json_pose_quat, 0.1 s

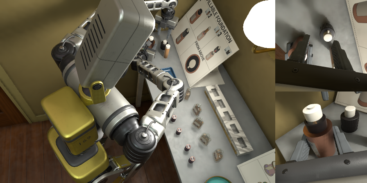R 531 246 38, 86 45 -26, 46 -89 0, 45. L 600 225 93, 0 0 -100, 39 -92 0, 45. Base. Camera -140 -389 943, 38 40 -83, 78 -63 5
{"right": {"position": [0.531, 0.246, 0.038], "rotation": [0.146, -0.771, -0.188, -0.590], "gripper": 0.045}, "left": {"position": [0.600, 0.225, 0.093], "rotation": [0.000, 0.980, 0.200, 0.002], "gripper": 0.045}, "base": [0.000, 0.000, 0.000]}

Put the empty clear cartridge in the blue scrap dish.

{"right": {"rotation": [0.146, -0.771, -0.189, -0.590], "gripper": 0.035}, "left": {"position": [0.587, 0.249, 0.128], "rotation": [0.001, 0.925, 0.379, 0.000]}}
